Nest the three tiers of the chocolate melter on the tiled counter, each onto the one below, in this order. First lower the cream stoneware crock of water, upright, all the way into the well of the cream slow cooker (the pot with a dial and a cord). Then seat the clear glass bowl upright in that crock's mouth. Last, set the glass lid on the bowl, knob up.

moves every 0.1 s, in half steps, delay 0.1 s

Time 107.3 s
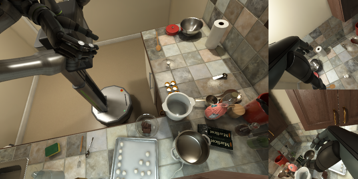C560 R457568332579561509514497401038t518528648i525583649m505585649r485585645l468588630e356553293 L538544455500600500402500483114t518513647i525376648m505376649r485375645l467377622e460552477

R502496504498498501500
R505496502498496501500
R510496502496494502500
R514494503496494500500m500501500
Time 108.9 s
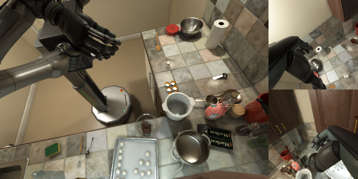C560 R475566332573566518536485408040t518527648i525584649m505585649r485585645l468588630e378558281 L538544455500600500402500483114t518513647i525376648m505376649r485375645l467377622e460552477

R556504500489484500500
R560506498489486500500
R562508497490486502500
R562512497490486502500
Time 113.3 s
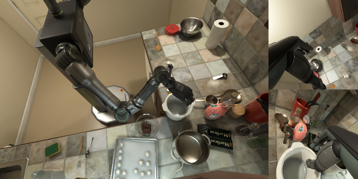C560 R552690335513599496587487452040t518527648i525584649m505585649r485585645l468588630e458687315 L538544455500600500402500483114t518513647i525376648m505376649r485375645l467377622e460552477

R493520509497498503500
R494514507497498503500
hold
R495502504
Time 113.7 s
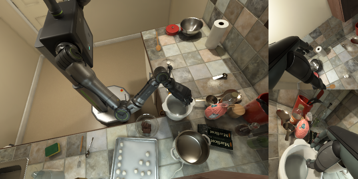C560 R551694336511599494588488454040t518527648i525584649m505585649r485585645l468588630e457689318 L538544455500600500402500483114t518513647i525376648m505376649r485375645l467377622e460552477

hold
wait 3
R496510502
R496526502
R497556503
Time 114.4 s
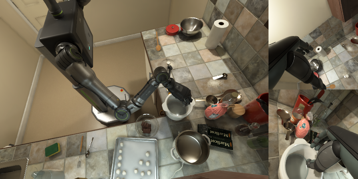C560 R551694336511599494588488454040t518527648i525584649m505585649r485585645l468588630e457690318 L538544455500600500402500483114t518513647i525376648m505376649r485375645l467377622e460552477

R497580503
R497600503
R496606502
R496604502
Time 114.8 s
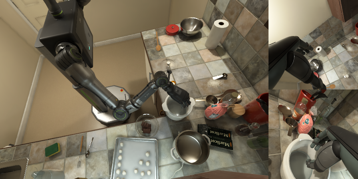C560 R551709336510599494588488454040t518527648i525584649m505585649r485585645l468588630e450698322 L538544455500600500402500483114t518513647i525376648m505376649r485375645l467377622e460552477

R496596502
R497578503
R496560502
R496544502
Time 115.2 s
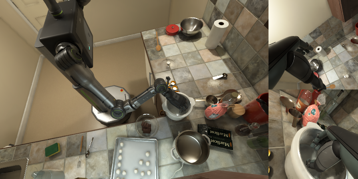C560 R551724336510599494588488454040t518527648i525584649m505585649r485585645l468588630e445703326 L538544455500600500402500483114t518513647i525376648m505376649r485375645l467377622e460552477

R496534502
R497520503
hold
hold
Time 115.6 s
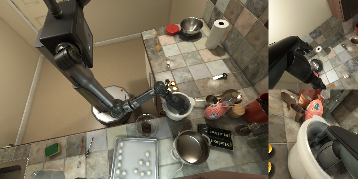C560 R551731336511599494588488454040t518527648i525584649m505585649r485585645l468588630e442706328 L538544455500600500402500483114t518513647i525376648m505376649r485375645l467377622e460552477

hold
hold
hold
R498496501
R500496500
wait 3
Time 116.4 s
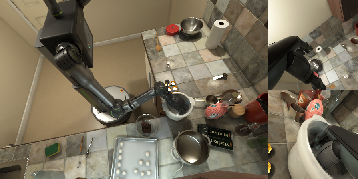C560 R551731336511599494588488454040t518527648i525584649m505585649r485585645l468588630e442706328 L538544455500600500402500483114t518513647i525376648m505376649r485375645l467377622e460552477

R496496502t500497500i500502500m500502500r500503500l500502500
R494496502t500494500i500506500m500505500r500506500l500505500
R493496503t500491500i500509500m500508500r500509500l500509500
Rt500489500i500511500m500510500r500510500l500508500
R493498505t500488500i500511500m500511500r500511500l500508500
Rt500488500i500511500m500511500r500511500l500510500
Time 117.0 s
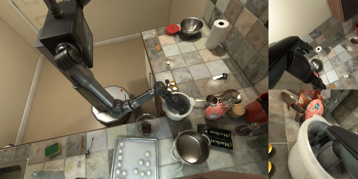C560 R551731336511599494588488454056t518519648i525593649m505593649r485594645l467596630e442706328 L538544455500600500402500483114t518513647i525376648m505376649r485375645l467377622e460552477

R493498505t500485500i500511500m500511500r500511500l500509499
R492498506t501482499i500511500m500511500r500511500l501508498
R490496507t501479498i500511500m500513500r500511500l500510496
R490496507499502498500t502477497i500511500m500518499r500511500l500509497
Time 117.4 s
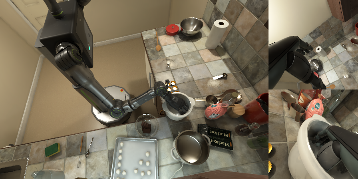C560 R551731336510599495588489454081t517506649i525607649m505604650r485608645l468605630e442706327 L538544454500600500402500483114t518513647i525376648m505376649r485375645l467377622e460552477

Rt502476495i500510500m499523498r500511500l499513494
Rt503475493i500510499m499526496r500511499l499511495
Rt505476492m499525495r500512498
R497496503t506474491m499526494r499513498l498510495
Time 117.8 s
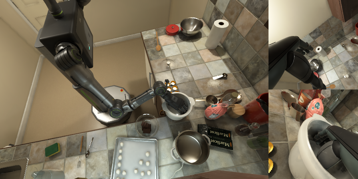C560 R550731337510599495588489453100t515499649i525620649m505614651r486617646l468616626e442706328 L538544455500600500402500483114t518513647i525376648m505376649r485375645l467377622e460552478

Rt507472491i500506498m499526493r499514497l498510495
Rt507470491i500506498m498527493r499514497l498510494
Rt506467490i501506498m498528492r499513496l497511494
Rt506466490i501506498m498528492r499513496
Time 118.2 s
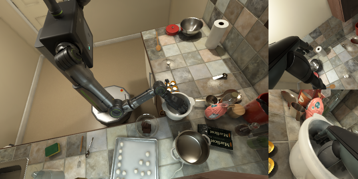C560 R549732337509599496587490452099t515503650i525622649m505618651r486623646l469618625e442706328 L538544455500600500402500483114t518513647i525376648m505376649r485375645l467377622e460552477

Rt507465489i501506498m498529491r499513495
Rt509464487i501507497l496512493
Rt510463486i501505498m498530490r498513495
Rt508462485i501503499m498530490r498513495
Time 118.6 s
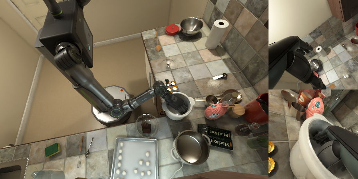C560 R549732338509600496587490452103t515501650i525623648m505620650r486624645l468619624e442706328 L538544455500600500402500483114t518513647i525376648m505376649r485375645l467377622e460552477

Rt507460484i501502499m497531489l495512492
Rt505458483i501499500l495513492
Rt504456482i501497501m497531489
Rt505455481i500495502r498511496l495512492
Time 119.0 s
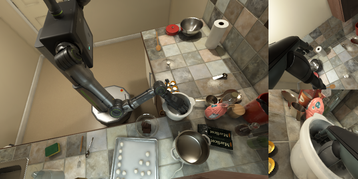C560 R550732338509599496587490452104t513502650i525624648m505622650r486626644l468621623e442706328 L538544455500600500402500483114t518513647i525376648m505376649r485375645l467377622e460552477

Ri500498502m498531489
Ri500502500r498510496
Ri500504499m498531488l494512491
R499486498t506455481m498532488
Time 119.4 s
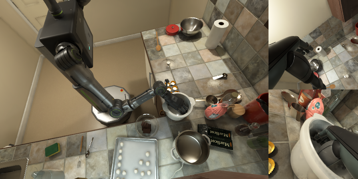C560 R550732338510599496587489452103t512501650i525621649m504622650r486626644l468621623e441706328 L538544455500600500402500483114t518513647i525376648m505376649r485375645l467377622e460552477

R499474498t507455481l494513491
R499452498r497510497
R497426499t508455481i500502500m499532488r497509497l493514490
R497396499t508454480i500502499
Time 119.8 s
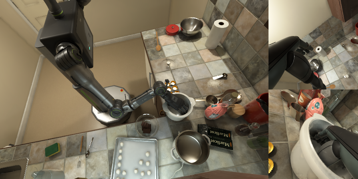C560 R550729337510599496587489452103t512501650i525623649m504623650r485627644l468622623e442705326 L539545454500600500402500483114t518513647i525376648m505376649r485375645l467377622e460552477

R497382497t509454481i500503499
R499368494t510454481l493514490
R500362489i500504499r497508497
R502358480t511454480m499533488l493515489
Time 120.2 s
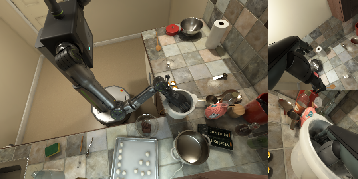C560 R550714336511599495587488453103t511501650i525622649m504622650r485626644l467622623e447700322 L538544455500600500402500483114t518513647i525376648m505376649r485375645l467377622e460552478

R502364464
R504382439498502501500t511453480m499533488r497508498
R507404414498504501500i501503499l492515489
R510436391497506499500m500532487r497507498l492516488
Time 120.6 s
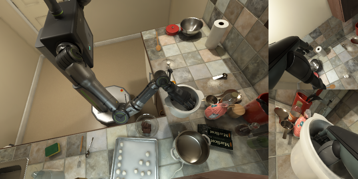C560 R551692328510599495587489452104t513501650i525623649m505623650r485626644l468622623e455683308 L539544455500600500402500483114t518513647i525376648m505376649r485375645l467377622e460552478

R511462380497508499500
R511482373497508499500t510452479i501503499
R513488373497508499500r497506498
R513488374497508497500t511453480l491517487
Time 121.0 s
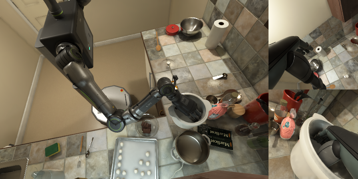C560 R553688310510599495586489449104t513502650i525624649m505623650r485627644l468622623e452674297 L538544454500600500402500483114t518513647i525376648m505376649r485375645l467377622e460552478

R511488375497508497500m499532488
R510488378497508497500
R510488382497508497500i501504499r497505498
R508488398497508497500t511452479l490518486
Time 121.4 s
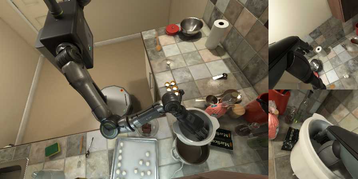C560 R556688288509599495583489446104t514502650i525624649m505623650r485626645l468622623e448664287 L538544454500600500402500483114t518513647i525376648m505376649r485375645l467377622e460553478

R506488417t512452479
R502486445t513452479
R500484465495504498500
Rt513452479m498532488l489519485
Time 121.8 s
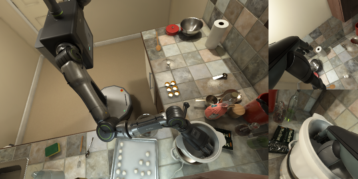C560 R558689272510599495582489443104t514502650i525624649m505623650r484626644l468622623e447659284 L538544454500600500402500483114t518513647i525376648m505376649r485375645l467377622e460553478

Rt514452479i501505498r498505499
R494484502
Rt514452479r499505499l489520484
Rt514452479
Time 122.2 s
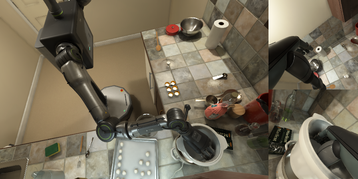C560 R559689270510599494581488442104t515502650i525623649m505623650r484626645l468621623e447659284 L538544455500600500402500483114t518513647i525376648m505376649r485375645l467377622e460553478

R494488502t514452479
R493494505t515451479l488521483
R492504508m497532488
R491522508t515451479
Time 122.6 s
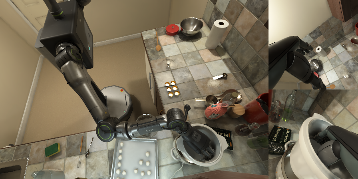C560 R559689270510599494581488442104t516502650i525624649m505623650r485626645l468621623e447659284 L538544454500600500402500483114t518513647i525376648m505376649r485375645l467377622e460552478

R490538507t515451478i501506498r499505498l488522482
R492554506l488523481
R493562505t515451478
R495568504m496531488
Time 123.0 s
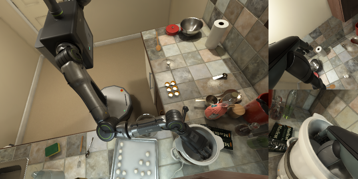C560 R558697271510599494581488442104t517502651i525624648m505624650r485626645l468621623e445664285 L538544455500600500402500483114t518513647i525376648m505376649r485375645l467377622e460553478

R494568502t516450477l487522481
R494566502t516450478r499504499
R495562504m496530488l487522481
R495550504i501503499r500503499l487523480
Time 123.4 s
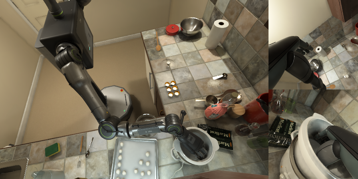C560 R558712271510599494581488442104t519504651i525626648m505625650r485626644l468622623e444671289 L539544454500600500402500483114t518513647i525376648m505376649r485375645l467377622e460552478

R493540505m496529488l487523480
R495524504t514449477l487523481
R493516505i500502499
R495508504t514449477r499502499l486522481
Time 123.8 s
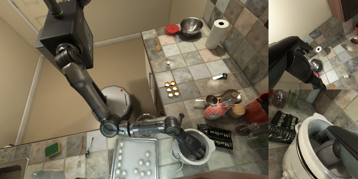C560 R558723271510599494581488442103t520504651i525626648m505624649r485626644l468622623e444677292 L538544454500600500402500483114t518513647i525376648m505376649r485375645l467377622e460553478

R494504502i500502499l486522482
Rl486521482
R494504501i500501499m496530488
R494504501497500499500
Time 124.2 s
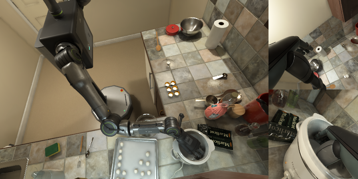C560 R558723271510599494581489442104t520503651i525626648m505624649r485626644l468621623e445677293 L538544455500600500402500483114t518513647i525376648m505376649r485375645l467377622e460552478

Ri501500500
Ri500499501l487521483
Rt506470491i500490502m498512496r500498500l492510493
R496504502t500486496i500487502m500498499r500494500l497501500
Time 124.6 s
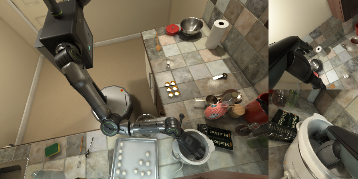C560 R558723271509599495581490442104t520503651i525625648m505624649r485626644l468621623e445676293 L538544455500600500402500483114t518513647i525376648m505376649r485375645l467377622e460552478

R497504499t498493497i500486501m500492500r500490500l498496502
R497504499t498500497i500489500m500492500r500490500l498495503
R496504500t499502498i500489500m500493500r500490500l498494503
R496504500t500502498i500489500m500492499r500490500l499493503
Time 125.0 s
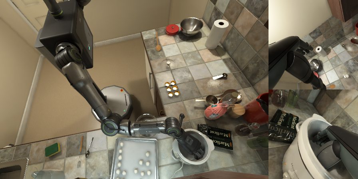C560 R559723270510599493581488442084t518507650i525608649m505610650r485613645l468614627e445677293 L538544455500600500402500483114t518513647i525376648m505376649r485375645l467377622e460552478

R496504502t500502499i500489500m499492500r500489500l499491503
R496504502t500505499i500489500m499491500r500489500l500490502
Rt500508499i500495500m499490500r500489500l500489501
Rt500509500i500495500m500489500r500489500l500490500
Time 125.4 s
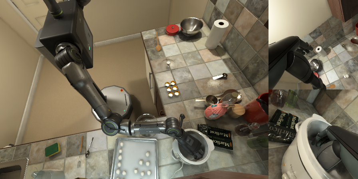C560 R560724270510599493581488442070t518511648i525596649m505601649r485602645l467604630e446677294 L538544455500600500402500483114t518513647i525376648m505376649r485375645l467377622e460552478

Rt500506500i500495500m500498500r500495500l500492500
Rt501520497i500486498m500495499r500496500
Rt503534492i499479496m500491498
R496496502t500497500i500502500m500498500l500500499
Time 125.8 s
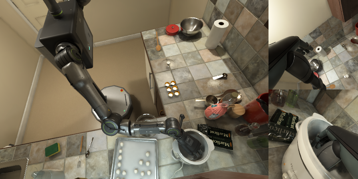C560 R559724270510599493581488442043t518528647i525584648m505592649r485592645l468593630e445677294 L538544455500600500402500483114t518513647i525376648m505376649r485375645l467377622e460552478

R496494502t499494502i500503502m500500501r500498500l500499500
R496484502t498480504i501513502r500499500
R496468502
R496440502
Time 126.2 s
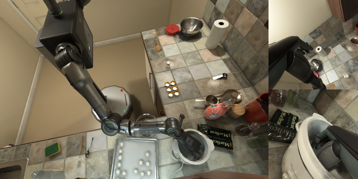C560 R559723270510599493581488442045t518525648i525587649m505590649r486590645l468592630e445676293 L538544455500600500402500483114t518513647i525376648m505376649r485375645l467377622e460552478

R496412502i500502500
R498384501l500501500
R493372505
R475370513499498498500
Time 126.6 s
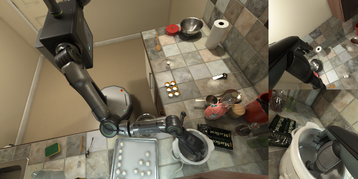C560 R559709270510599493581487442050t517522648i525590649m505590649r486590645l468593630e446668288 L538544455500600500402500483114t518513647i525376648m505376649r485375645l467377622e460552478

R450386526496498495500
R420424541493498490500
R396462556492496486500
R378494566492496486500
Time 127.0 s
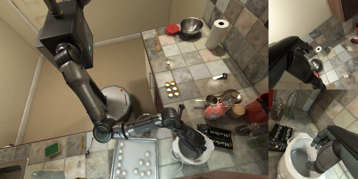C560 R551691274515598490580482443050t517522648i525590649m505590649r486590645l468593630e435661278 L538544455500600500402500483114t518513647i525376648m505376649r485375645l467377622e460552478

R373508570492494486500
R372520571492494486500
R373530570492494486500
R375540569492496486500
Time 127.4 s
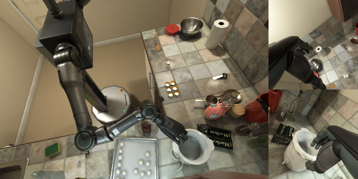C560 R530692286525596484580471447050t517522648i525590649m505590649r486590645l468593630e415658270 L538544455500600500402500483114t518513647i525376648m505376649r485375645l467377622e460552478

R379546568492496486500
R380552565493496488500
R380556565493496488500
R382558564493496488500
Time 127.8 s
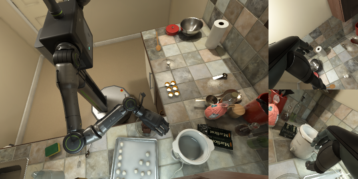C560 R511700297533592480578461451050t517522648i525590649m505590649r486590645l468593630e398668272 L538544455500600500402500483114t518513647i525376648m505376649r485375645l467377622e460552478

R382560564492496486500
R385558563492496486500
R388556559492498486500
R397552555493498488500
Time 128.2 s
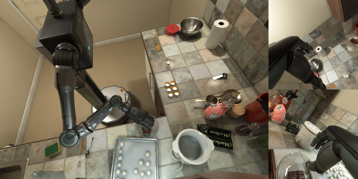C560 R494709306540588477576453455050t517522648i525590649m505590649r486590645l468593630e380684282 L538544455500600500402500483114t518513647i525376648m505376649r485375645l467377622e460552477

R406546549493498490500
R426536541494498492500
R447526527
R471514515498500496500
